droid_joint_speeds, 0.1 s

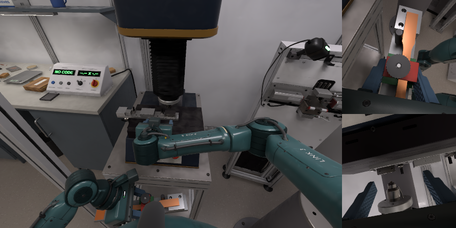R joints 67 12 -92 104 2 -102 -84, 522 -4 200, 89 -16 -42, 18 98 0, 80. L joints 1 29 -30 130 54 -85 -41, 280 50 82, 0 -62 -79, -100 0 0, 44. Torso joints 497. Base. Head -6 40. Camera 115 -8 584, 76 -8 -64, -10 -99 0

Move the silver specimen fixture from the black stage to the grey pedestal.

[0.07, -0.61, 0.07, -1.11, 0.06, 0.52, -0.13, 0.27, 0.00, 0.00, 0.00, 0.00, 0.00, 0.00, 0.00, 0.96, 0.000, 0.000, 0.000, 0.00, 0.00, 0.00]
